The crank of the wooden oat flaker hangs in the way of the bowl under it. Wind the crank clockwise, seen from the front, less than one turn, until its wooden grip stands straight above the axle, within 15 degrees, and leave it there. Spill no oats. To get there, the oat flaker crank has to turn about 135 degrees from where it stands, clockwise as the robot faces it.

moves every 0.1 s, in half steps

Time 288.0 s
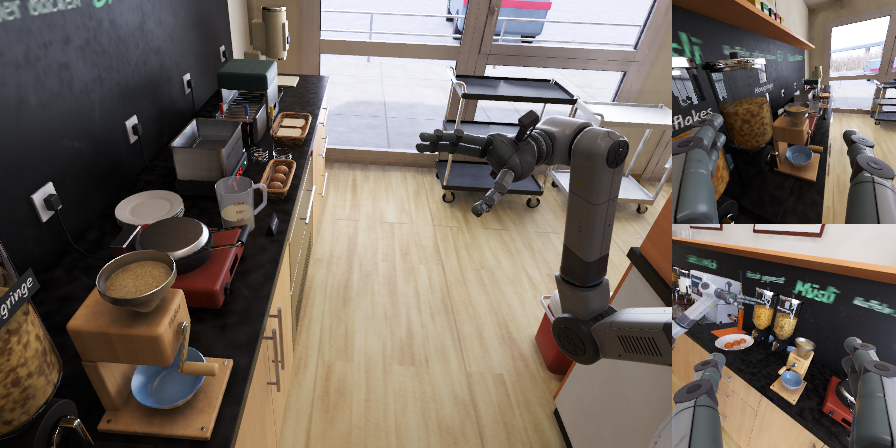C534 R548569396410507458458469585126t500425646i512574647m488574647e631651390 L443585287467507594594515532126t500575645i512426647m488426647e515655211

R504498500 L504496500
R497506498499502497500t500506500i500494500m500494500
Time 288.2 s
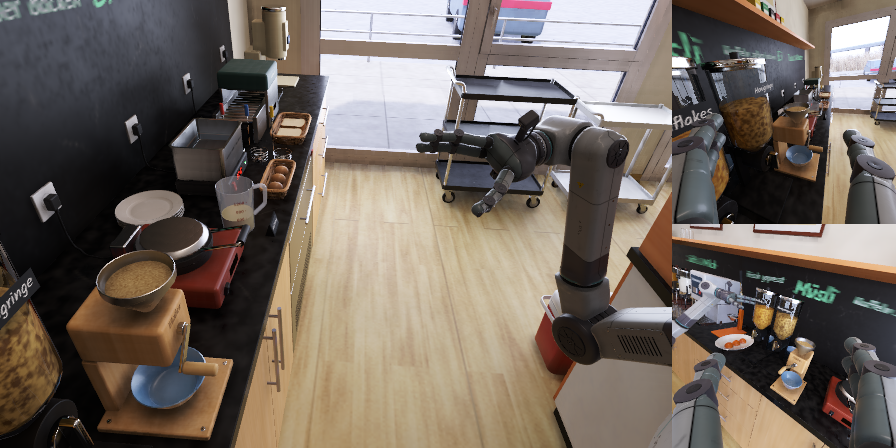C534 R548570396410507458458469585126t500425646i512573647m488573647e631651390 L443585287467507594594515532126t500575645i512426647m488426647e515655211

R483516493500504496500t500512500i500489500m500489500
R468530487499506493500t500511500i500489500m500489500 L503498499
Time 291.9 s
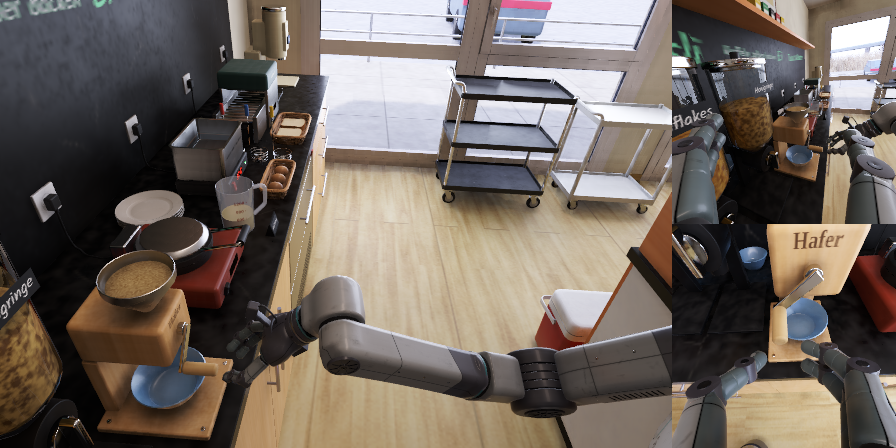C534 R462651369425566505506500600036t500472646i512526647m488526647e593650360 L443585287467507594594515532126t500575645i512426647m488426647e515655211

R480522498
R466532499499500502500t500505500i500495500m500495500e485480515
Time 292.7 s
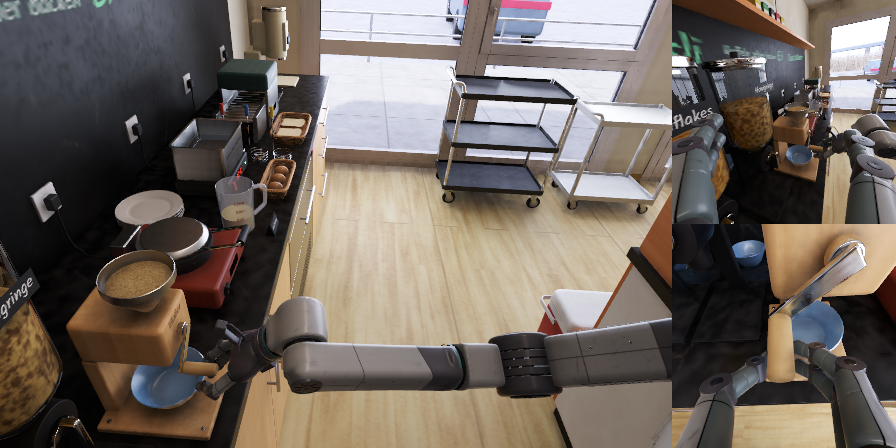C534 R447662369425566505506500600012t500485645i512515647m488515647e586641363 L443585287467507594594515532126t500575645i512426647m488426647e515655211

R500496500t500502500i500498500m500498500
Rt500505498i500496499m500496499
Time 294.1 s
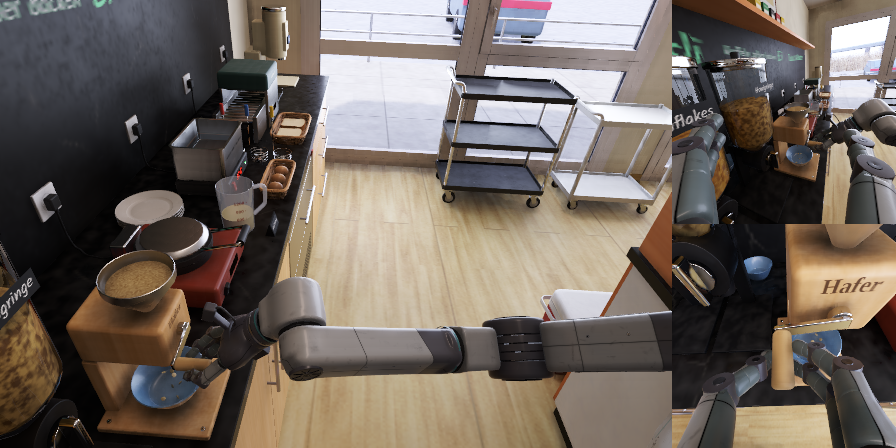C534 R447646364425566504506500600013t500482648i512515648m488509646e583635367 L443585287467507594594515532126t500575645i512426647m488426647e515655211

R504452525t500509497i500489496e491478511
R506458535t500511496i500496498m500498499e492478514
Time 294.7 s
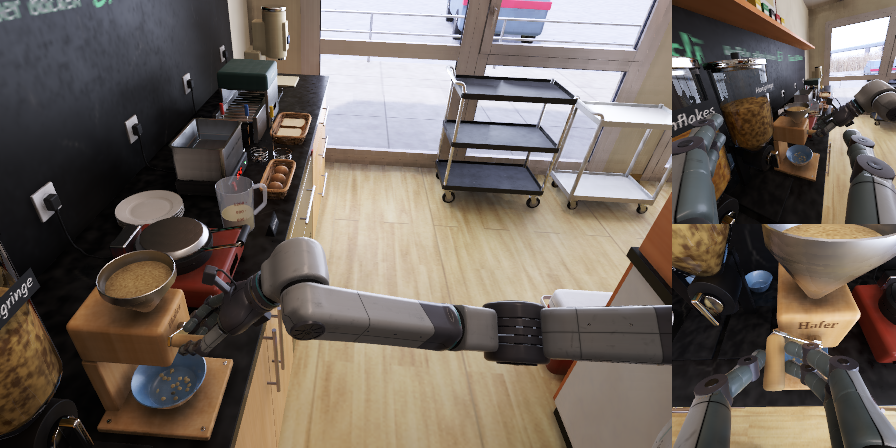C534 R447632370424565503504501600015t500474649i512508645m488506645e581630371 L443585286467507594594515532126t500575645i512426647m488426647e514655210

R508504573t500529489i500492497m500493497 L501498510
R505496549t500514494i500491496m500496498 L502498505
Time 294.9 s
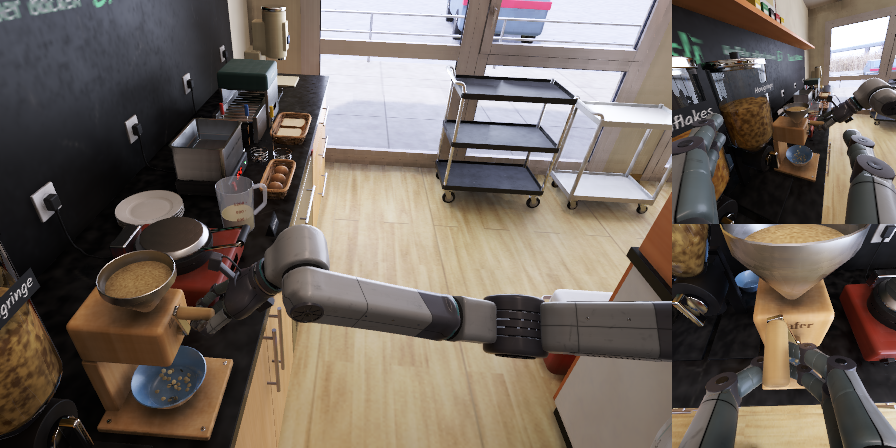C534 R447633378425566504506500600000t500493643i512504644m488502643e582629373 L443585288467507594594515531126t500575645i512426647m488426647e514655211

R506496531t500506498i500499500m500499500
R508494518t500495503i500508503m500508503
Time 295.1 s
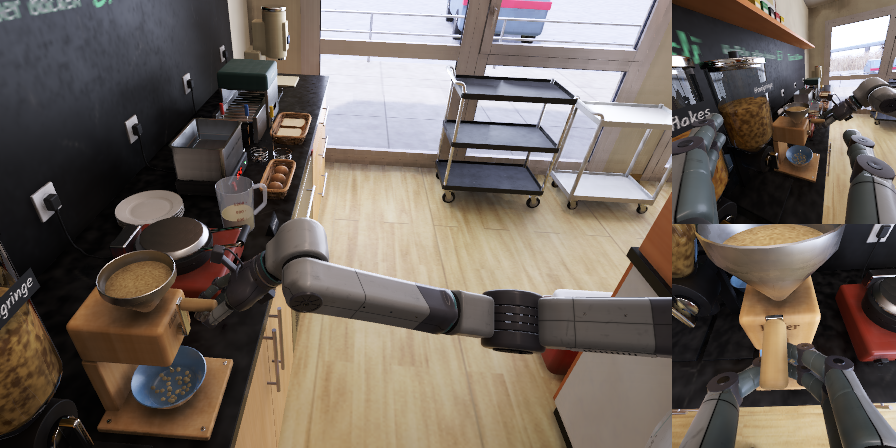C534 R447633382425566504506500600000t500493643i512502643m488502643e582628374 L443585288467507594594515532126t500575645i512426647m488426647e514655211

R508496511500502500500t500495503 L507496495
Rt500495502
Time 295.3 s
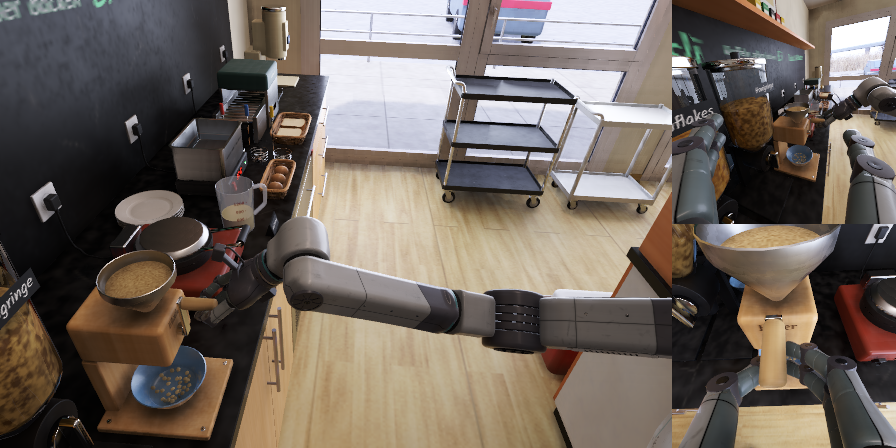C534 R448633382425566505507500600001t500488646i512508645m488507645e582628375 L443585287467507594594515532126t500575645i512426647m488426647e515655211

L503496504
R503498504
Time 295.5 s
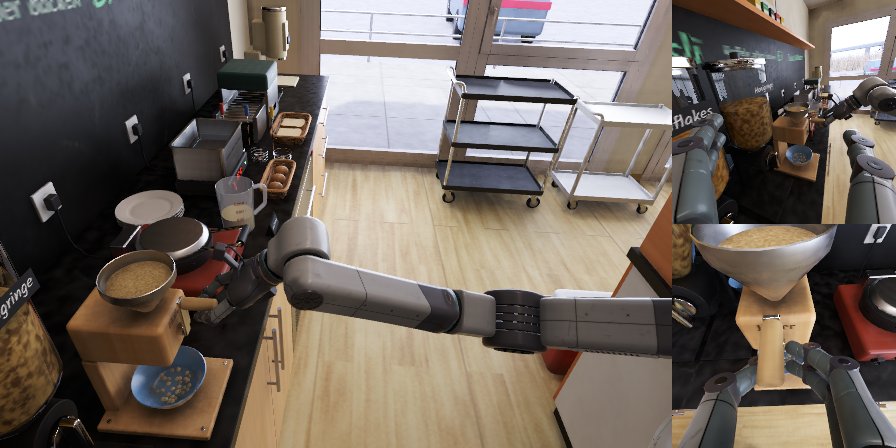C534 R448633382425566505507500600005t500486646i512510646m488509646e582628375 L443585287467507594594515532126t500575645i512426647m488426647e515655211

R502498501500500500500t500502500
hold
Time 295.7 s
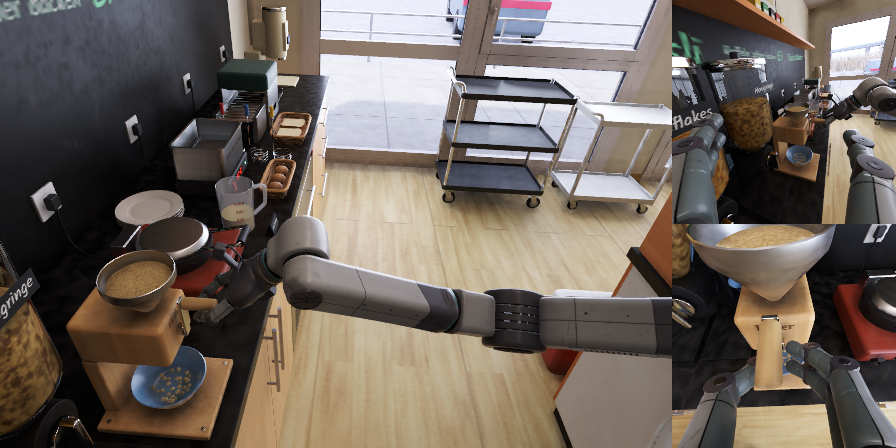C534 R448633383425566505507500600007t500485647i512510646m488509646e582628374 L443585288467507594594515532126t500575645i512426647m488426647e514655211

R507498499t500499499i500505500m500505500
R514496496t500492499i500510501m500511501
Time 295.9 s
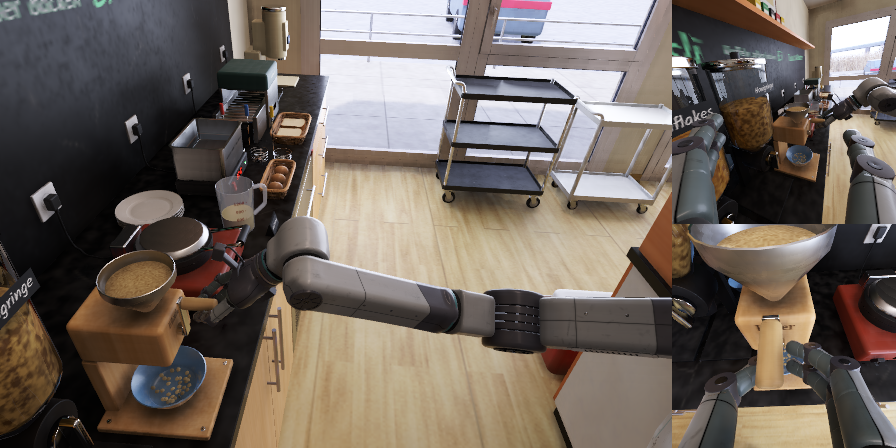C534 R448633383425566505507500600007t500486647i512511646m488510646e582628374 L443585287467507594594515532126t500575645i512426647m488426647e514655211

R523496492t500484498i500515500m500516500
R538498489t500482499i500517500m500518500
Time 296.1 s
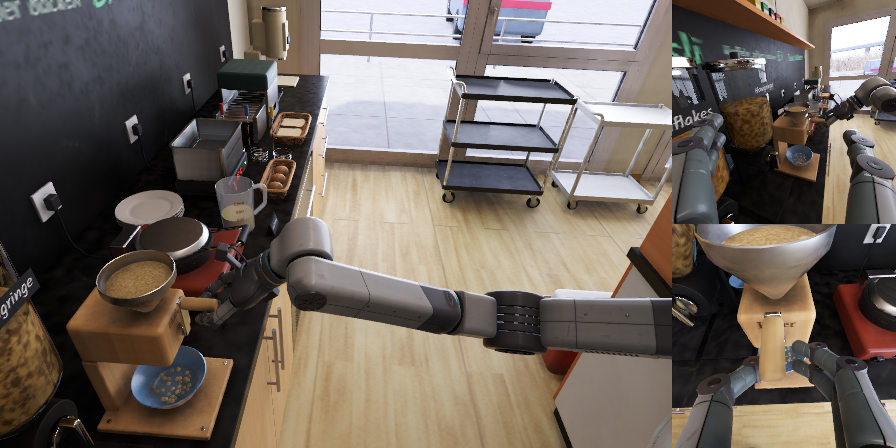C534 R450633382425565505507500600023t500478646i512519647m488519647e583630375 L443585287467507594594515532126t500575645i512426647m488426647e514655211

R556500490t500483500i500518500m500518500
R575498489t500486500i500517500m500517500e548540520
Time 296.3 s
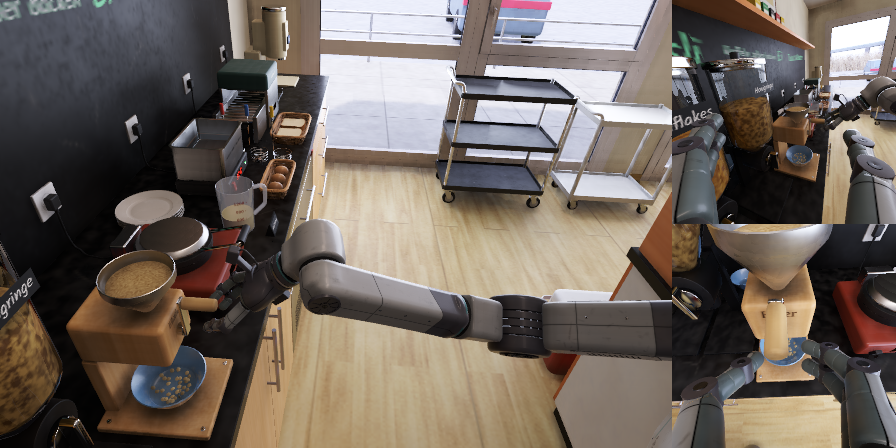C534 R453633381425565505507500600040t500469645i512527646m488527647e587634376 L443585287467507594594515532126t500575645i512426647m488426647e514655211

R590496491e560544524
R597494494e564544522
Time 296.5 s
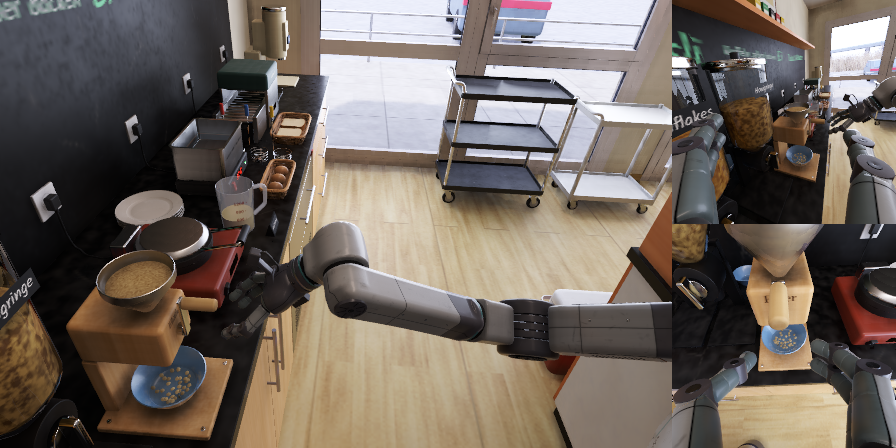C534 R462633380424565505507500600059t500461645i512537647m488537647e594639379 L443585287467507594594515532126t500575645i512426647m488426647e515655211

R593494501
R577488513
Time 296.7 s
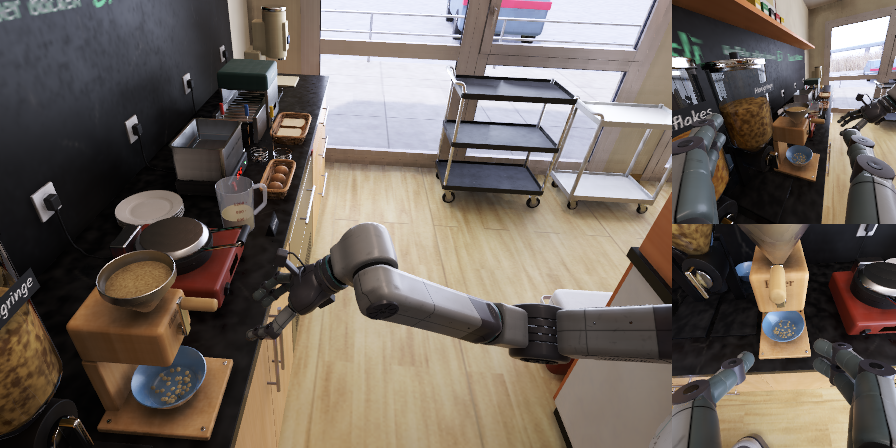C534 R475632380424565505507500600065t500458645i512540646m488541647e601644381 L443585287467507594594515532126t500575645i512426647m488426647e515655211

R557486520
R534484521
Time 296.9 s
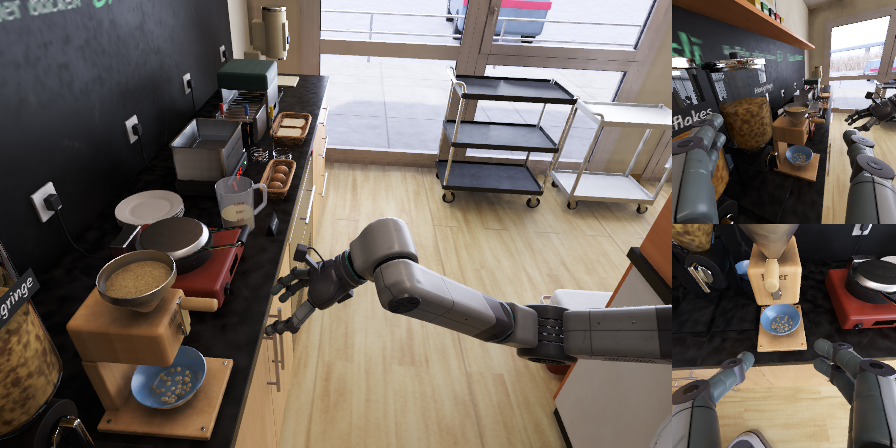C534 R480631381424565505507500600065t500458645i512541646m488541647e605645383 L443585287467507594594515532126t500575645i512426647m488426647e515655211

R516486520 L503498499
hold
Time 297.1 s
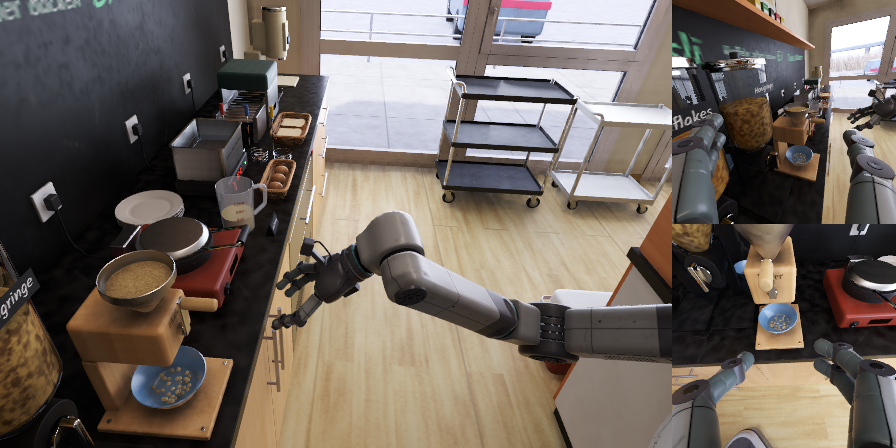C534 R483630384425566505507500600065t500458645i512541646m488541647e606645384 L443585287467507594594515532126t500575645i512426647m488426647e515655211

R503494502
hold
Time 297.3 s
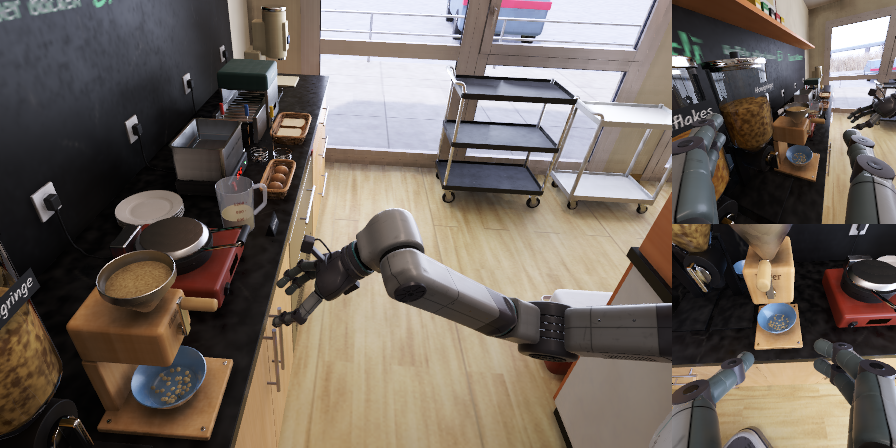C534 R483629384425566505507500600065t500458645i512541646m488541647e606645384 L443585287467507594594515532126t500575645i512426647m488426647e515655211

hold
hold
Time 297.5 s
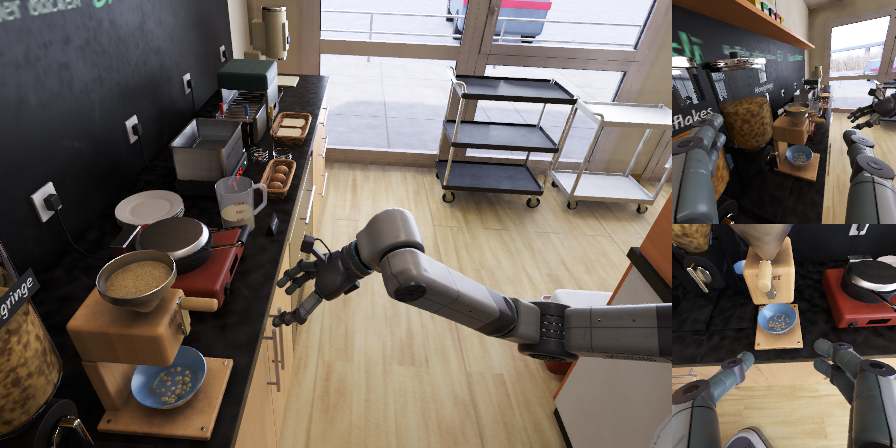C534 R483629384425566505507500600065t500458645i512541646m488541647e606645384 L443585287467507594594515532126t500575645i512426647m488426647e515655211

hold
hold
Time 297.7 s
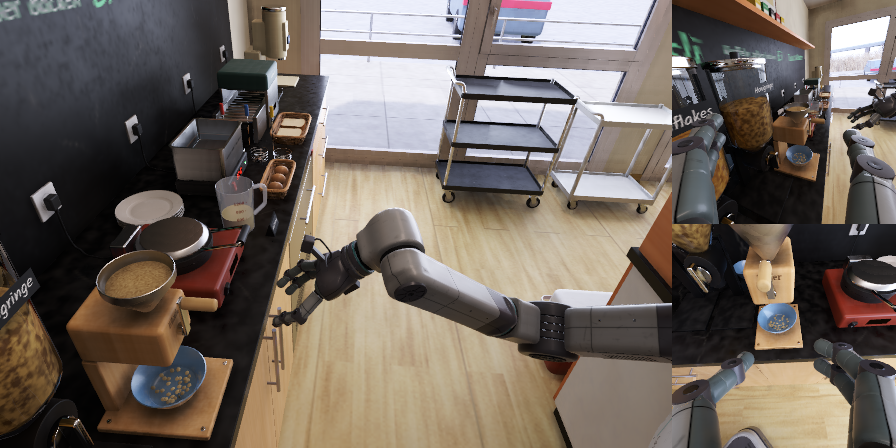C534 R483629384425566505507500600065t500458645i512541646m488541647e606645384 L443585287467507594594515532126t500575645i512426647m488426647e515655211

hold
hold
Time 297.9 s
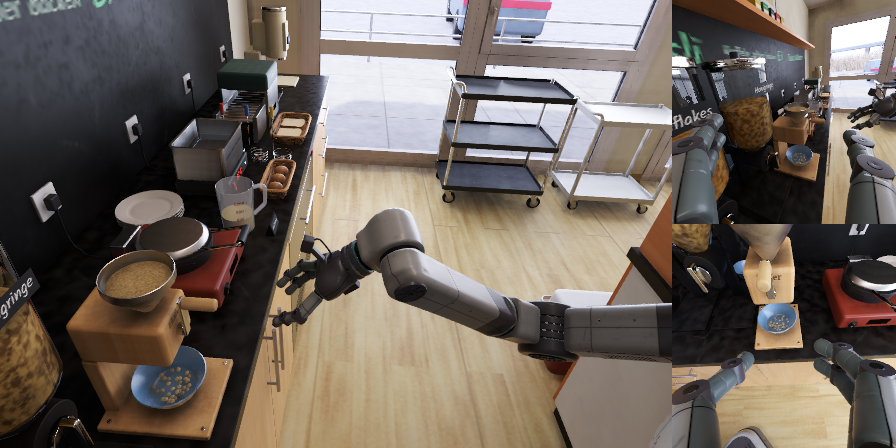C534 R483629384425566505507500600065t500458645i512541646m488541647e606645384 L443585287467507594594515532126t500575645i512426647m488426647e515655211

hold
hold
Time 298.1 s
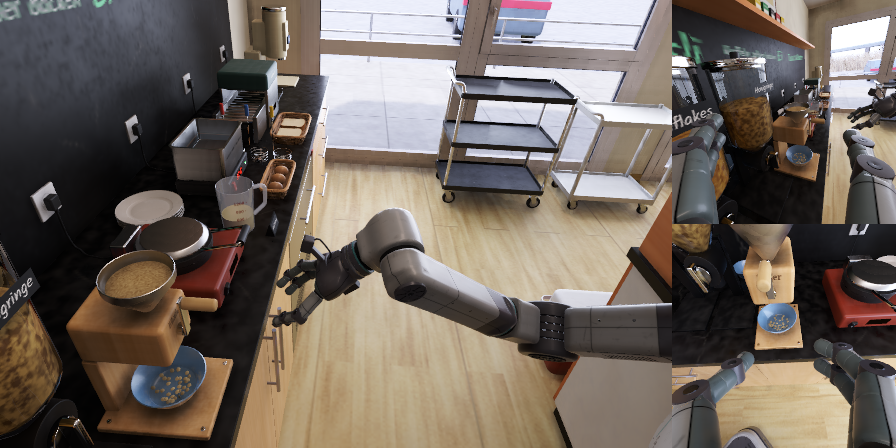C534 R483629384425566505507500600065t500458645i512541646m488541647e606645384 L443585287467507594594515532126t500575645i512426647m488426647e515655211

done
